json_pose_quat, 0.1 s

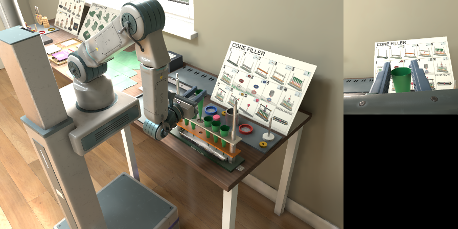R 279 -338 258, 99 -4 13, -4 -100 0, 33. Base. Camera -470 -913 832, 59 57 -58, 66 -75 -7
{"arm": {"position": [0.279, -0.338, 0.258], "rotation": [0.012, 0.660, -0.014, 0.751], "gripper": 0.033}, "base": [0.000, 0.000, 0.000]}

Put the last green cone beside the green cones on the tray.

{"arm": {"position": [0.279, -0.338, 0.229], "rotation": [0.014, 0.660, -0.016, 0.751], "gripper": 0.029}}
